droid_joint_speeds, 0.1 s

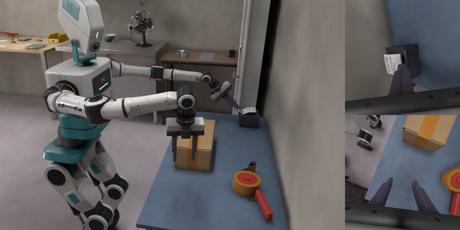R joints 99 35 -87 44 -81 102 -92, 595 -330 179, -4 17 -99, 97 24 0, 57. L joints 77 32 -71 38 -110 41 -84, 811 386 98, 75 -1 -66, -66 0 -75, 0. Torso joints 326. Base. Camera 725 -1245 773, -17 89 -42, 98 19 1

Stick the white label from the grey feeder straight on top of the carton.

[0.00, 0.03, 0.00, 0.05, 0.00, 0.00, 0.02, 0.56, 0.10, 0.14, -0.04, 0.29, -0.09, 0.16, 0.21, 1.00, 0.000, 0.000, 0.000, 0.00]
